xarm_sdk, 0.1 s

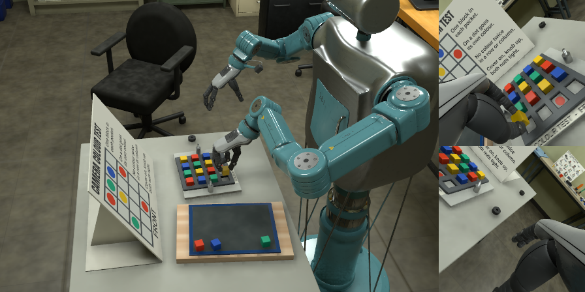R 353 -323 78, -11 0 -99, 99 0 -11, 96, tips 15 -12 123, 21 106 124, 4 106 125. L 454 -5 60, 0 0 -100, -100 8 0, 7, tips 15 -32 124, 15 -62 125, 7 -45 63. Base. Camera 837 1112 1024, -25 -76 -60, -95 30 2
right.set_servo_cartesian([353.0, -322.7, 77.8, -173.8, -0.1, 90.1])
right.set_gripper_position(850)
right.move_thumb(15.0, -12.0, 123.1)
right.move_index(21.2, 105.7, 124.2)
right.move_middle(4.0, 106.3, 125.3)
left.set_servo_cartesian([453.8, -4.8, 59.8, -179.8, 0.1, -94.4])
left.set_gripper_position(63)
left.move_thumb(15.3, -31.6, 124.1)
left.move_index(15.3, -62.1, 125.3)
left.move_middle(7.0, -45.3, 63.1)
base.move(0.0, 0.0, 0.0)

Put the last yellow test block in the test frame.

right.set_servo_cartesian([352.7, -322.5, 77.4, -173.8, -0.1, 90.1])
right.move_index(21.2, 105.6, 124.3)
left.set_servo_cartesian([453.8, -4.7, 57.8, -179.8, 0.0, -94.5])
left.set_gripper_position(0)
left.move_thumb(16.2, -45.3, 119.6)
left.move_index(17.2, -47.9, 120.5)
left.move_middle(6.9, -45.3, 63.0)
base.move(0.0, 0.2, 0.0)
